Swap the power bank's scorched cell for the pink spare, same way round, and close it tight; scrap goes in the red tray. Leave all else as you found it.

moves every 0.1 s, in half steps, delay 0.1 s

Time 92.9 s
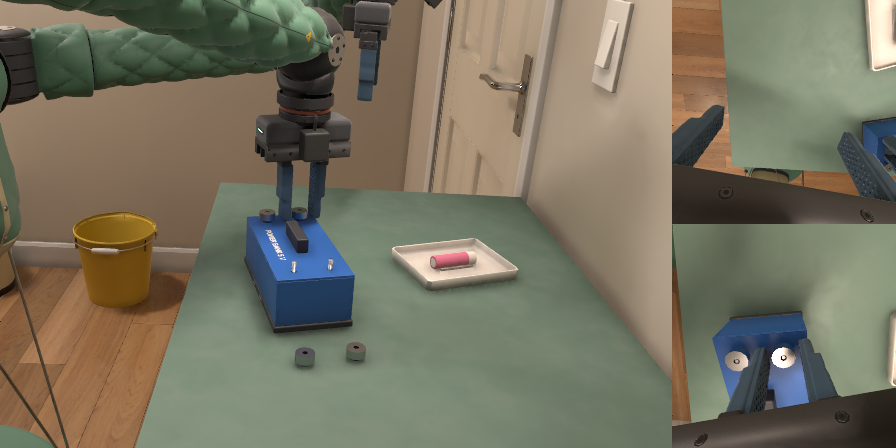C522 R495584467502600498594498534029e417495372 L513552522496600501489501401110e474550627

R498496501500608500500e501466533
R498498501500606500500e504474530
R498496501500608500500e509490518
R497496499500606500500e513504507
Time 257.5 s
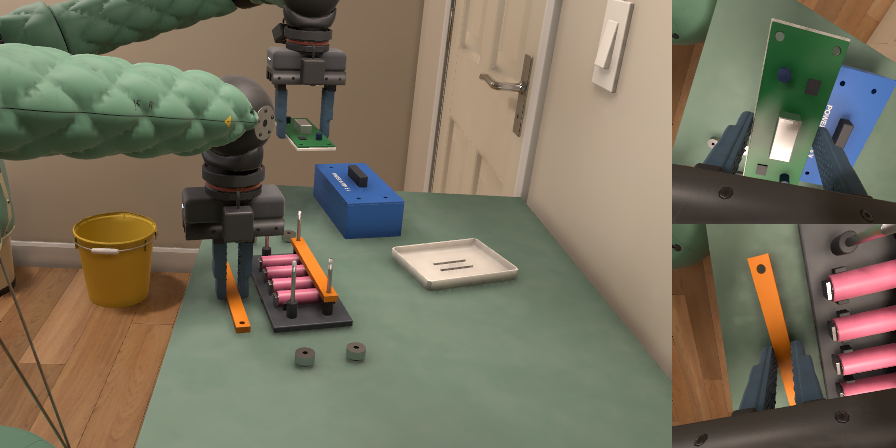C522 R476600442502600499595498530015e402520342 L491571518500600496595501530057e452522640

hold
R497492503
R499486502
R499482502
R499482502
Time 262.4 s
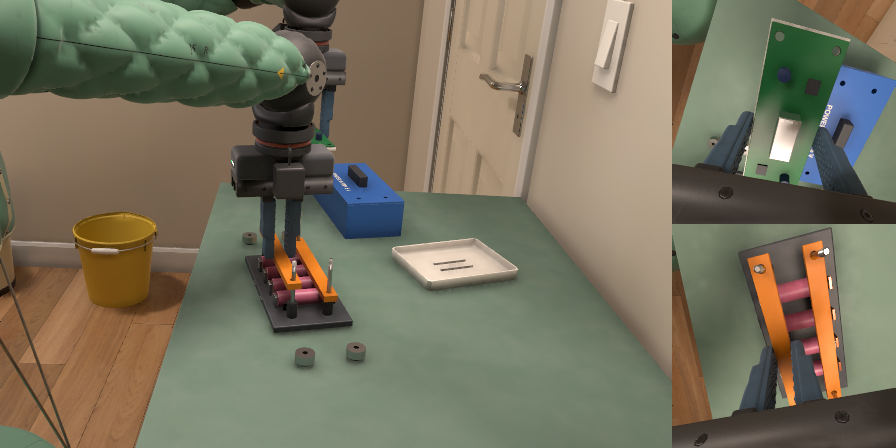C522 R490589446502600499595498530015e409511350 L491571518500600496595501530057e452522640

R498516501
R498512501
R498506501
R498502501
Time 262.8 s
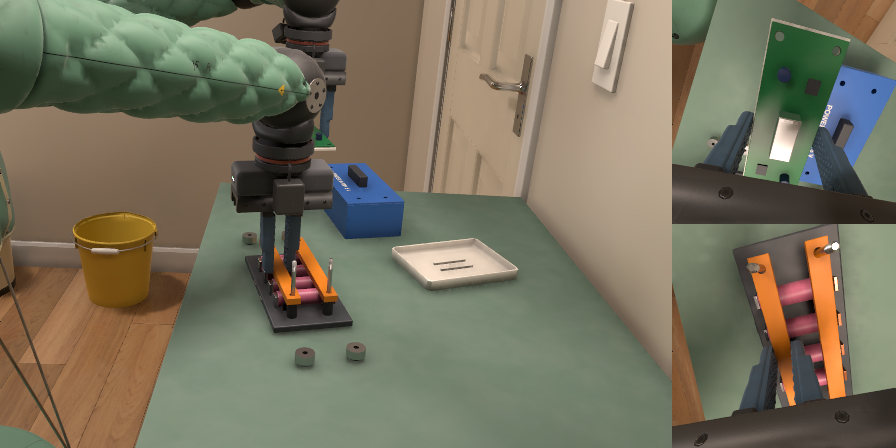C522 R490593446502600499595498530015e410512350 L491571518500600496595501530057e452522640

hold
hold
R498502501498502501514
R496502501498502501513
hold
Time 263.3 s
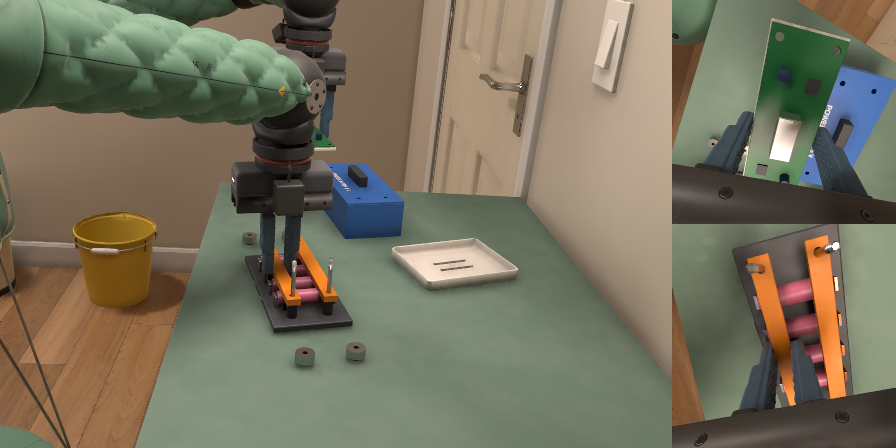C522 R490594446502600498596499529029e411512351 L491571518500600496595501530057e452522640

R499498502499500498500
Re511508501
hold
R496488501
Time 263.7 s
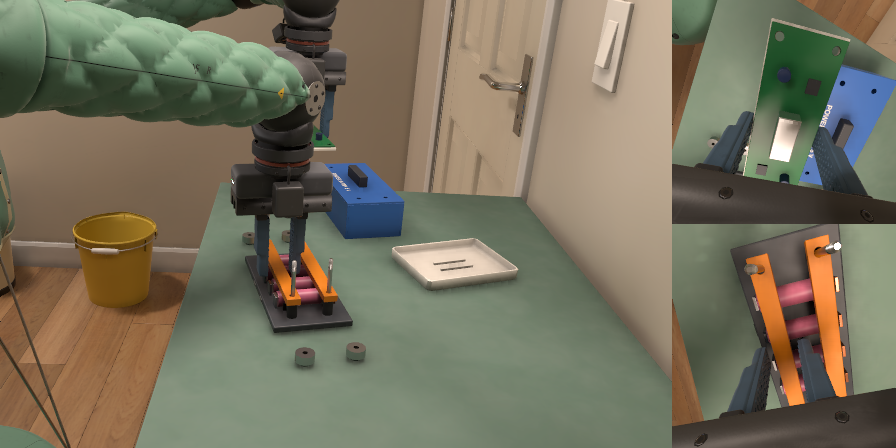C522 R490594446503600498596498529028e411512350 L491571518500600496595501530057e452522640

R499474502
R499466502500500500504
R497464503
R496458501
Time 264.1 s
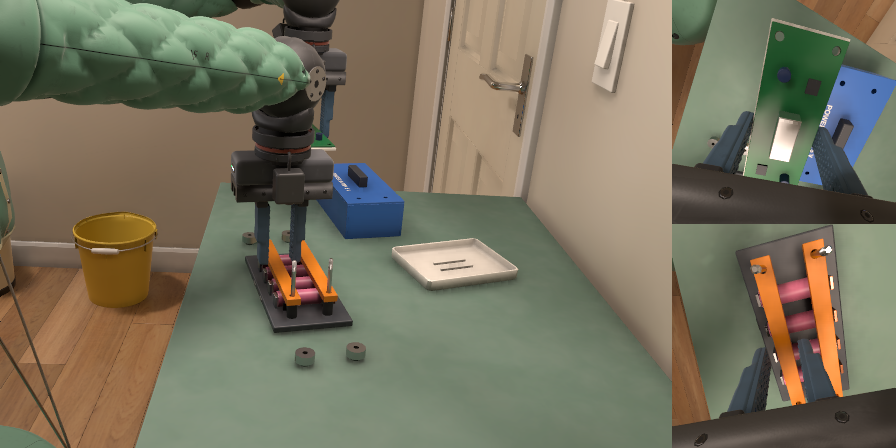C522 R490589446503600498596498529028e410511350 L491571518500600496595501530057e452522640

R498446501
R498438499500494500500
R500436492500484500500
R501444479500474500500
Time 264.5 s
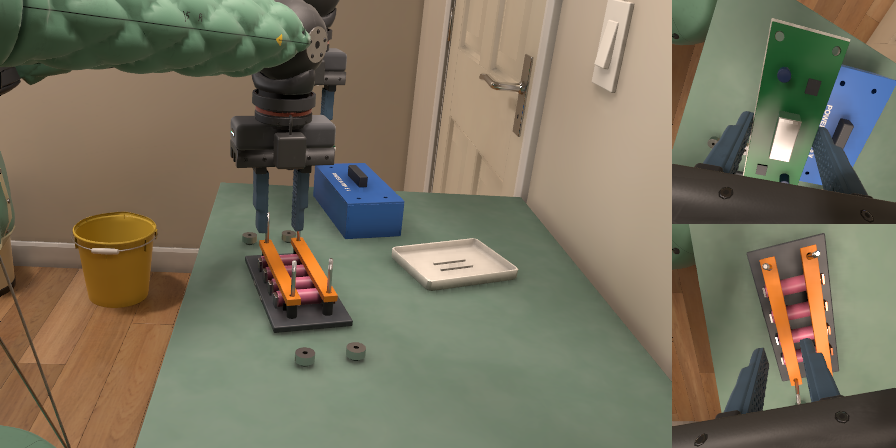C522 R490578446503600499595498533032e407508350 L491571518500600496595501530057e452522640

R505456465500466500500e492518488
R508470452500462500500e491528482
R512484445500462500500e489530482
R511494441498464501500e489530482
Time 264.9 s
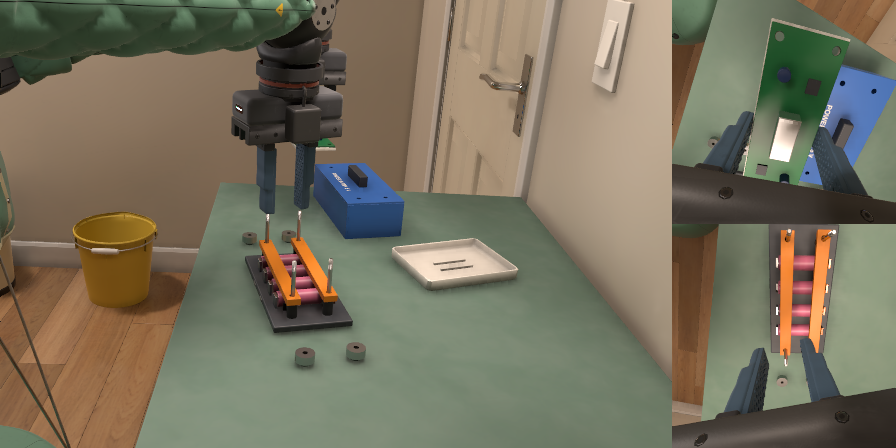C522 R492570437503600500583498555032e403511347 L491571518500600496595501530057e452522640

R509498442498464501500e489532482
R509496442500462500500e489530482
R507498442500462500500e489530482
R510498444499464498500e490528486
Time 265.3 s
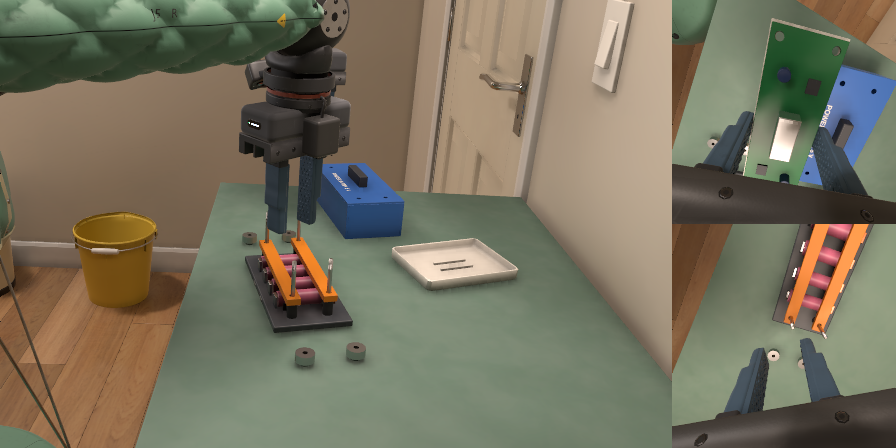C522 R495570425503600501565498576032e398519342 L491571518500600496595501530057e452522640

R510498444498464499500e493526489
R511496443498464501500
R513496442500464500500
R511498441500462500500
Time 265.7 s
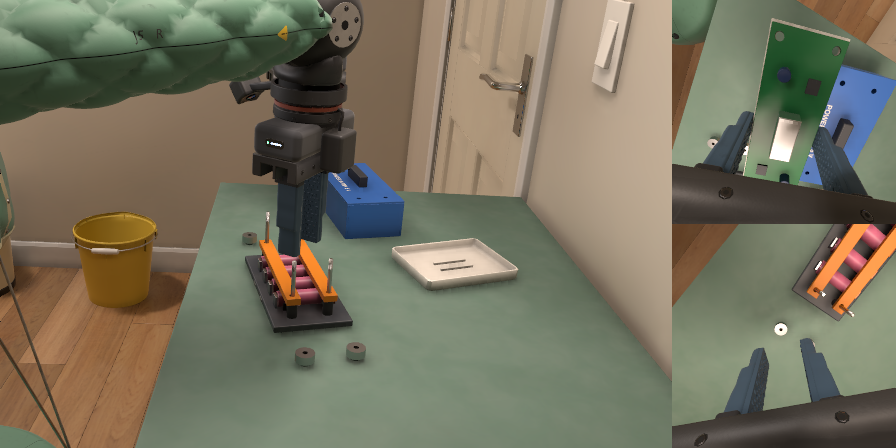C522 R498570413502600501541498591032e394525338 L491571518500600496595501530057e452522640

R510498444499462498500
R508498444499464498500
R507498442498464501500
R507498442498464501500
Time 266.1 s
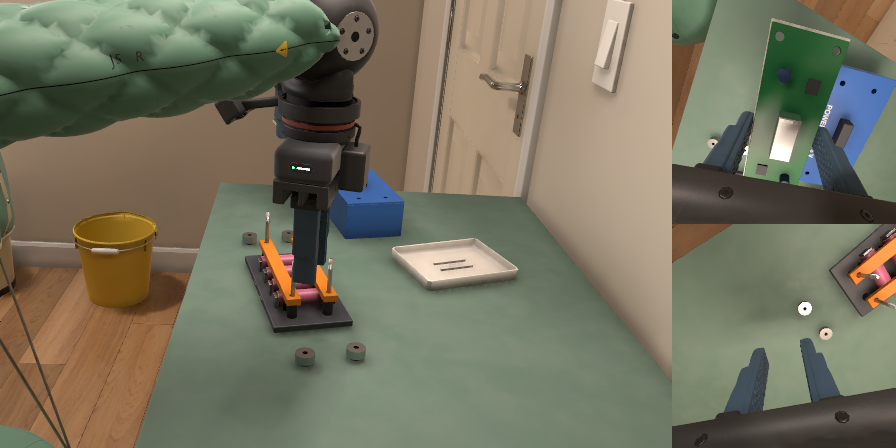C522 R500571400503600502514497599032e390530335 L491571518500600496595501530057e452522640

R508500444500464500500
R509500448499466498500
R507498459499474498500e504512499
R502496477500484500500e508508500
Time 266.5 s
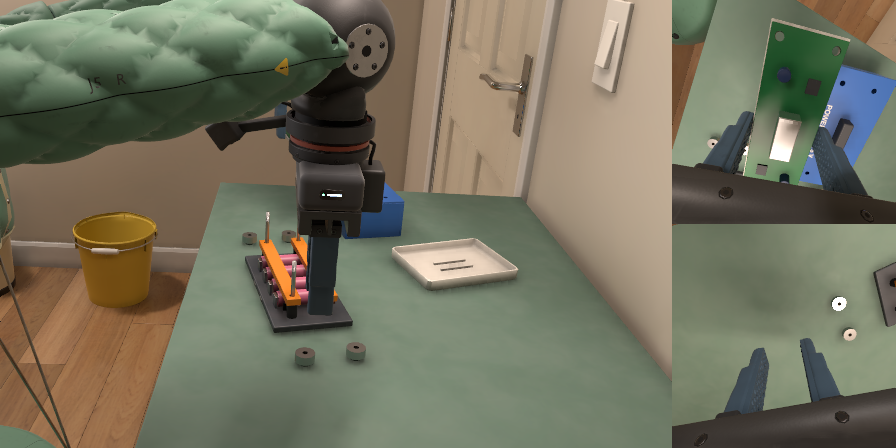C522 R502571389502600503488498599032e387534333 L491571518500600496595501530057e452522640

R500496492
hold
hold
R497496503
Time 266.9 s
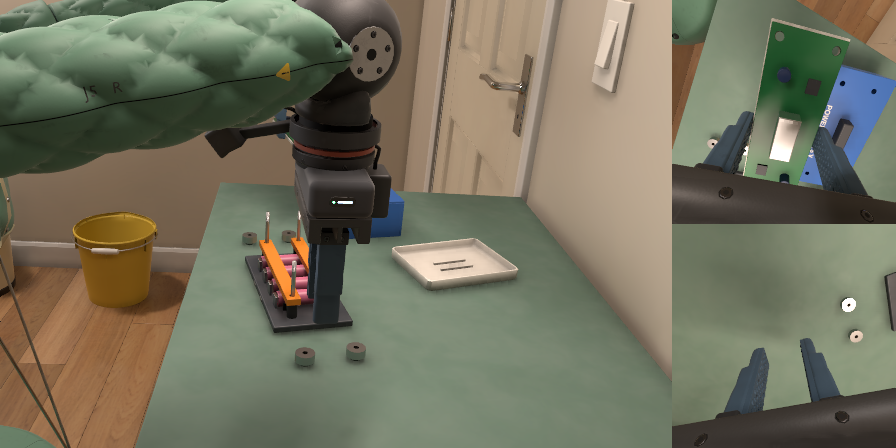C522 R502571387502600503484497599032e387535332 L491571518500600496595501530057e452522640

L498496494
L498496484
L498498469
L499498457
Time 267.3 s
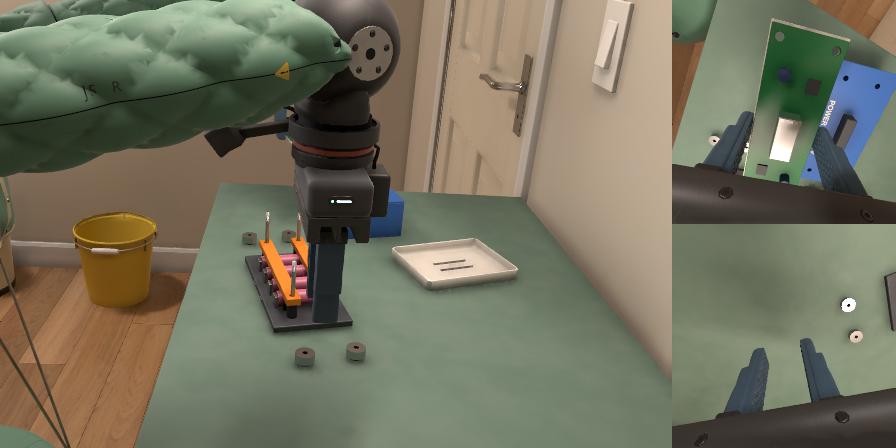C522 R502571387502600503484497599032e387535332 L491571514500600496595501530057e453522637

L499498451
L499496451
L499496451
L500496448
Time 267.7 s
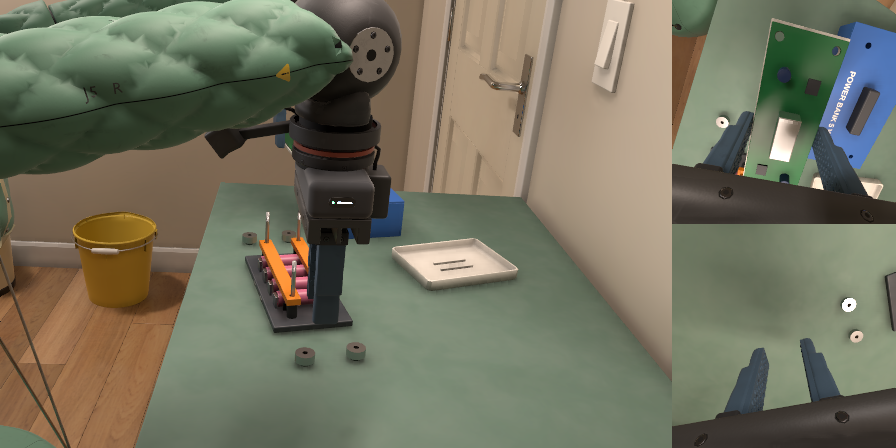C522 R502571387502600503484497599032e387535332 L491571504500600496595501530057e456521629

L502496448
L502496448
L500496448
L498496449e515500440
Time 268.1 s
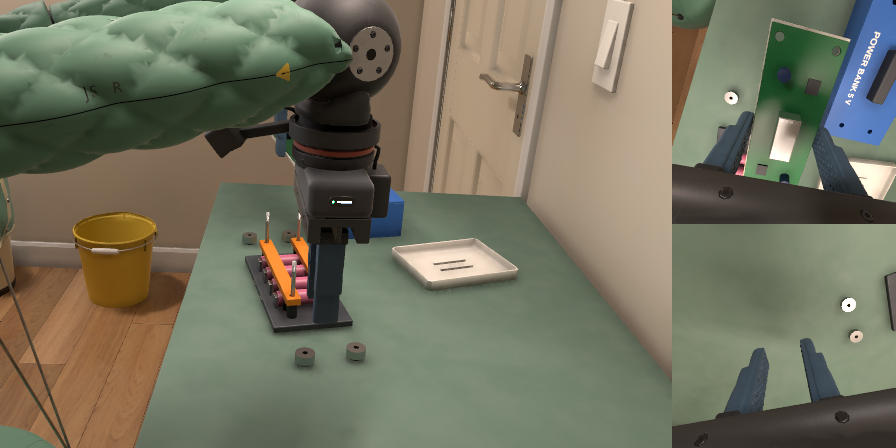C522 R502571387502600503484497599032e387535332 L492571491500600496595502530057e461520616

L498496449e513500441
L498496447e514502438
L498496449
L500496448
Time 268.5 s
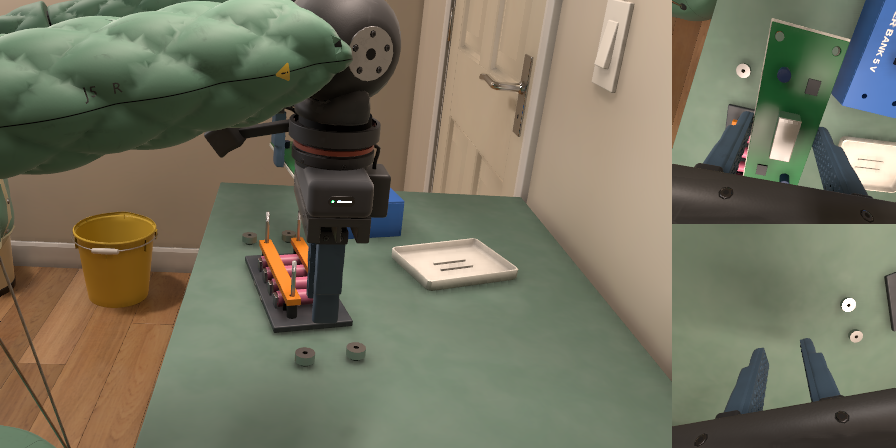C522 R502571387502600503484497599032e387535332 L493571479500600496595502530057e463519604

L501498450
L500498448
L498498449
L498498449
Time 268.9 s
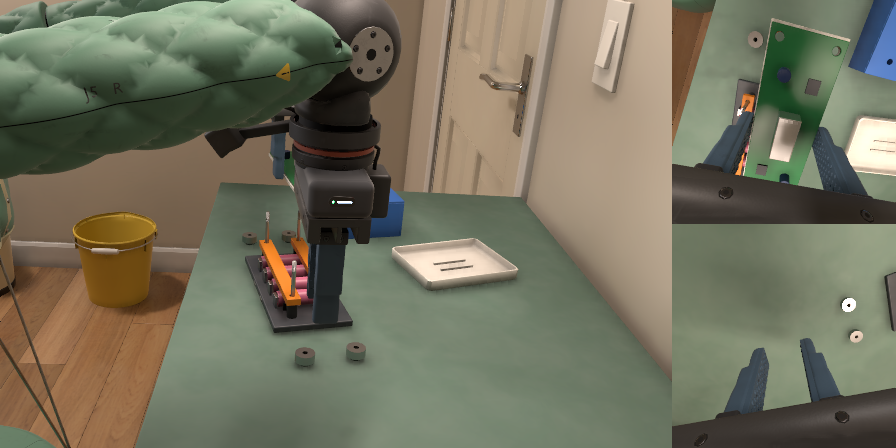C522 R502571387502600503484497599032e387535332 L494571469500600496595502530057e465519596

L498498449
L499498451
L497498451
L495500450
